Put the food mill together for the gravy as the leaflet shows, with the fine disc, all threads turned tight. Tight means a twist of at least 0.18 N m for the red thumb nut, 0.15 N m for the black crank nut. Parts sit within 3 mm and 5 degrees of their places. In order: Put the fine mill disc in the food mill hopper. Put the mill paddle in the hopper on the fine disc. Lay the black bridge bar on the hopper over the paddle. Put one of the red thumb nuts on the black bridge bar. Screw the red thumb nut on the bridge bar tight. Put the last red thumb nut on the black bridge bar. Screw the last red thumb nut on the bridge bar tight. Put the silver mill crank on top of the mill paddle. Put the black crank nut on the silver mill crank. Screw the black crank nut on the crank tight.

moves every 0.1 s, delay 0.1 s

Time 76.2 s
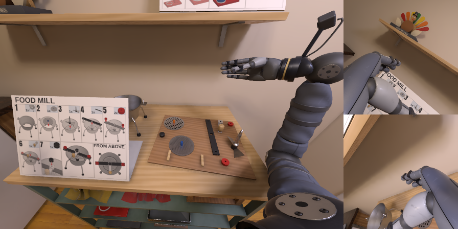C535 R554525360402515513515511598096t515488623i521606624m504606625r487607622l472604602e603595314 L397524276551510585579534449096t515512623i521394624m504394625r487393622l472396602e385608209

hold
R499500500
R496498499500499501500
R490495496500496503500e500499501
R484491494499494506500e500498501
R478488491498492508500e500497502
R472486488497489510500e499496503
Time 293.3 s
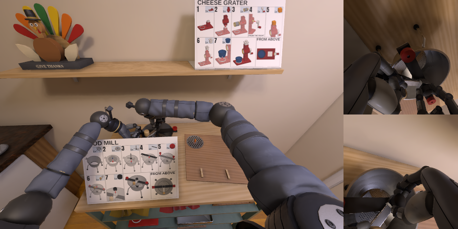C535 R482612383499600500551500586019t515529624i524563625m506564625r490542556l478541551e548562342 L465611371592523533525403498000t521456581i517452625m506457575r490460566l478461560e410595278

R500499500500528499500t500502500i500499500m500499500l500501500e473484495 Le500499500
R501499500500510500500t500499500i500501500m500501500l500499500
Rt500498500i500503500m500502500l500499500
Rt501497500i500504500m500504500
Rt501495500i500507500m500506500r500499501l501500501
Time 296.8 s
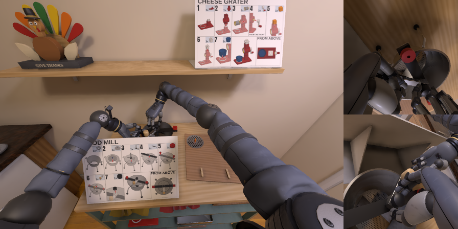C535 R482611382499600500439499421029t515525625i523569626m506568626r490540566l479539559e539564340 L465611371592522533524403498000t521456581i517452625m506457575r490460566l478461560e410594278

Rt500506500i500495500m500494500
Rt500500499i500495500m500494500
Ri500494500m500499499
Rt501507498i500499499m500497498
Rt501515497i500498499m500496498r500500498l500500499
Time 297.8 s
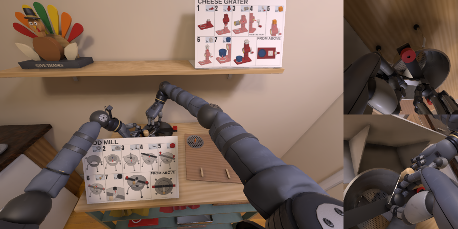C535 R482611382500600500432500427020t515529624i523564625m507564626r490540562l479539556e540564341 L465611371592522533524403498000t521456581i517452625m506457575r490460566l478461560e410594278

R501500500500543500500t500511497r500500497l500500498
R501500500500548501500t500513497i499494499m499492497l500500498
R500499500500548501500t501514497r500501497l500501498e548496495
R499499500500546501500t501516496i499493499m500491497l500501498
R499500500500543501500i499494498r500501498l500501498
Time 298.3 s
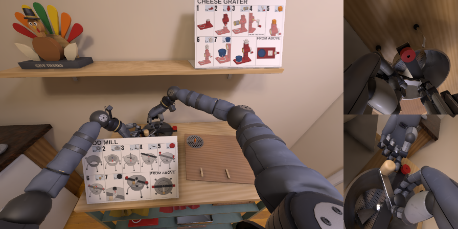C535 R482611382501600500400501500020t515529625i523564626m506564626r490541558l479540553e568565340 L465611371592523533525403498000t521456581i517452625m506457575r490460566l478461560e409594278

R499500500500541501500t501514496m500492497r500501498
R500500500499540500500t501516496m499491497l500501499
R500500500499540500500t502516495r499501499
R499500500500541500500r499502499
R499500500500544500500t502513496m500492497
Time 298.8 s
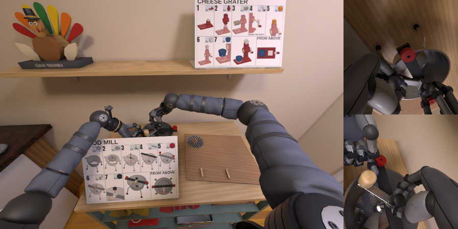C535 R482611382500600500427500569019t515530625i523564625m506564626r490542556l478542551e576559339 L465611371592523533525403498000t521456581i517452625m506457575r490460566l478461560e410594278

R500500501500548500500t501515496m500491497
R500500501500551500500
R500500501500552500500e458498506
R500500500500552499500
R500500500499552499500
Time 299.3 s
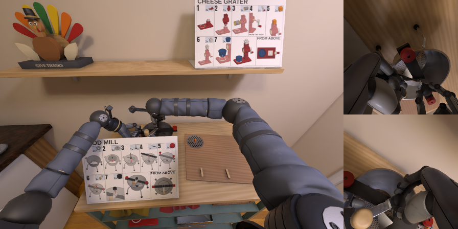C535 R482611383499600500509500600020t515529625i523563625m506564626r490543556l478542551e562559342 L465611371592523533525403498000t521456581i517452625m506457575r490460566l478461560e410594278

R500500500499551500500
R501500499499551500500e452495496
R501500499500541499500t501508498i500497499m500496498e461486495
R500500499500522499500t501500500i500501500m500499500
Rt500499500i500502500m500502500e493494498 Le500500500
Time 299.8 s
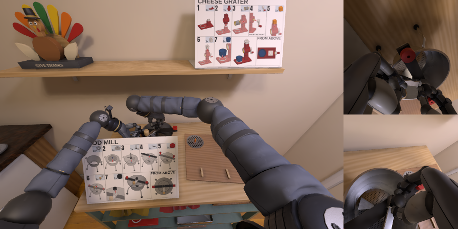C535 R482612382500600500580500560020t514529625i524563625m506564626r490543556l478542551e538557341 L465611371592522533524403498000t521456581i517452625m506457575r490460566l478461560e410595278

R501500500t500497500i500503500m500503500
R501500501500500500500t500497500i500504500m500504500
Rt500493499i500507500m500507499r500499502l500499501
Ri500505500r501496503l501497503
Rt501497499r500499505l501498505
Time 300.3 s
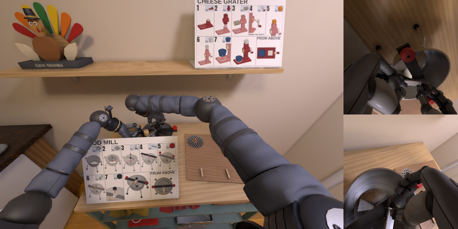C535 R482611382500600500582500558032t514523625i524570625m506570625r490542557l478541551e536556340 L465611371592523533525403498000t521456581i517452625m506457575r490460566l478461560e410594278

Rt501500500i500501500m500501500r500499503l501499503
Rr500501505l500500502
R500500500500496500500r500499505l500500502
R500500500500476500500
R500499500500455500500r500500502
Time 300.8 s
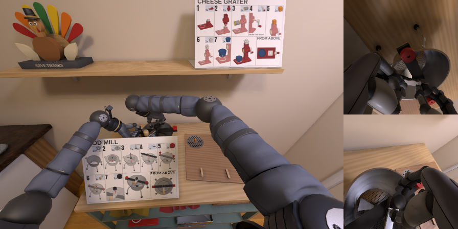C535 R482612382500600500578500563036t515521624i524572625m506573625r490540564l478539556e537556340 L465611371592522533525403498000t521456581i517452625m506457575r490460566l478461560e410594278

R501499499500445501500r500500501l501500502e552489504
R502500499500443501500r500500501 Le498498500
R501499499500443500500
R499499500500444500500l500500501
R499501500500448501500l500500501
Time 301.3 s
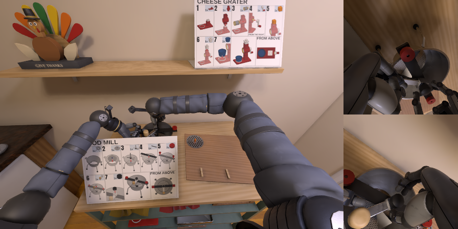C535 R482611382501600500487501599036t515521624i524572625m506573625r490540566l479539559e561552342 L465611371592523533525403498000t521456581i517452625m506457575r490460566l478461560e409594278

R500500501500452501500e530499494
R500500500500456501500
R500498501500460501500
R500499501500463501500
R500500501500463501500
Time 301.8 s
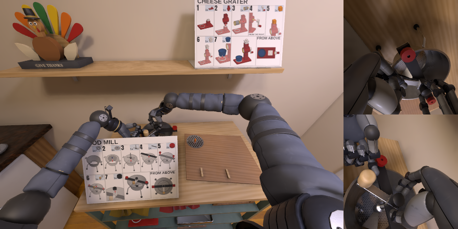C535 R482611382501600500418501557036t515521624i524572625m506572625r490540566l479539559e575553339 L465611371592523533525403498000t521456581i517452625m506457575r490460566l478461560e409594278

R500500500500462500500
R499500500500462500500e484525503
R499500500500459500500e475529503
R500502499500453500500
R500501499500451500500
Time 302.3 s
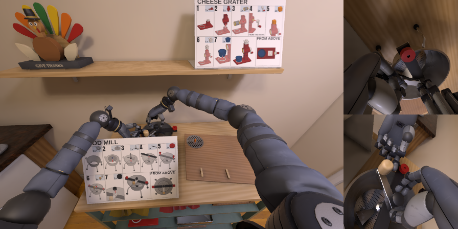C535 R481611382500600499401500488036t515521624i524572625m506572625r490540566l479539559e569565340 L465611371592523533525403498000t521456581i517452625m506457575r490460566l478461560e409594278

R499500500501454501500
R499499500501457500500
R500499499501466499500t500505500i500496500m500495500
R500499499501482499500
Ri500496500m500495500
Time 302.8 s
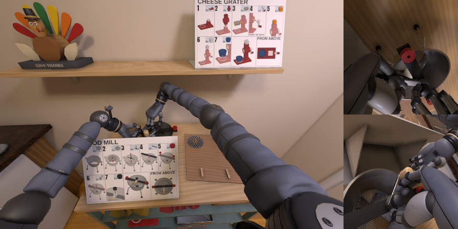C535 R481612382499600499435499424031t515523624i524570625m506570625r490540566l479539559e542565341 L465611371592522533524403498000t521456581i517452625m506457575r490460566l478461560e409594278

Rt500504500i500496500m500495500
Rt500504500i500496500m500495500
Rt500504500i500496500m500495500
Rt500499500i500496500m500501500
Rt500503499i500499500m500499499
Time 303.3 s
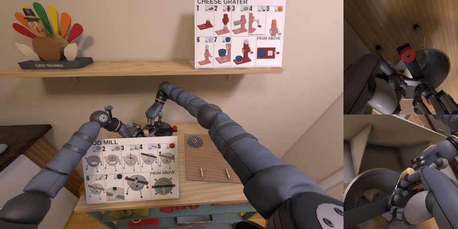C535 R481612382500600500436500423022t515527625i524565625m506564626r490540566l479539559e539564340 L465611371592523533525403498000t521456581i517452625m506457575r490460566l478461560e409594278

Rt501510497i499498499m500496498r500500498l500500499
Rt501516496i499495498m500493497r500500497l501500497
R501500500500508500500t501512497i499495498m500494498
R500500500500524500500r500500497e539505505
R501499500500537500500r500500497l501500498
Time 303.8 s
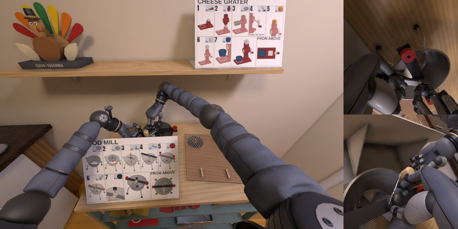C535 R482612382501600500429501429020t515529624i524564625m507564625r490540563l479539557e542565341 L465611371592522533524403498000t521456581i517452625m506457575r490460566l478461560e409594278

R501499500500544501500l500500498
R501499500500549501500t501512497i499494499m499493498r500500497l500500498e555501496
R500499500500548501500t501514496l500500498
R499499500500545501500t501515496i499493498m499492497r500501497l500501498
R499499500500543501500l500501498e523486496
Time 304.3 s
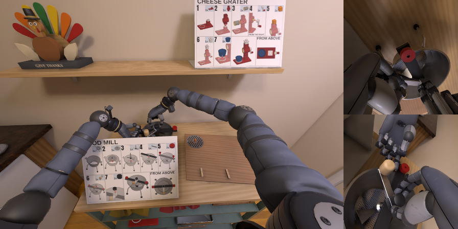C535 R482612382501600500400501504020t515529624i524564625m506564625r490540559l479539554e569566340 L465611371592523533525403498000t521456581i517452625m506457575r490460566l478461560e409594278

R499499500500541501500r500501498
R500499500499540500500l500501499
R499499500499541500500r499501499l500501499
R499500500500543500500
R499500500500546500500
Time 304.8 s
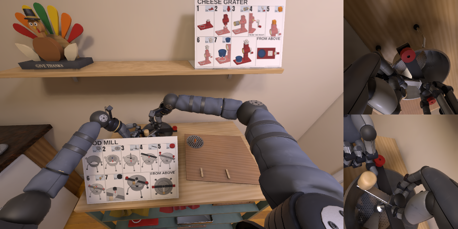C535 R482612382500600499425501567020t514529624i524563625m506564625r490541557l478541552e575560339 L465611371592523533525403498000t521456581i517452625m506457575r490460566l478461560e409594278

R500500501500549500500t504516495r500501499l500501499
R500500501500551500500t504513497i499496499m500493498
R501500501500552500500t504512497i499497499m500494498r500501499
R501500501500552499500t505513496m500493497e453502503
R501500500500552499500t506515496i499496499m499492497
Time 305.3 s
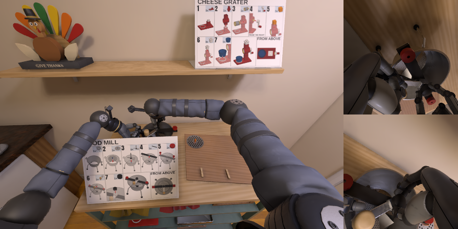C535 R482612382499600500515500599020t512529624i523563625m506564625r490542556l478542551e560560342 L465611371592522533525403498000t521456581i517452624m506457575r490460566l478461560e409594278

R501500500500553499500t507516496i499495499r500501500e450501497
R499501499499552500500t508516496e450491494 Le500500500
R499500500500540500500i499493498m500496499e461486494 Le500500500
R499500501500520500500t512514496i498491497
R499500503500506500500
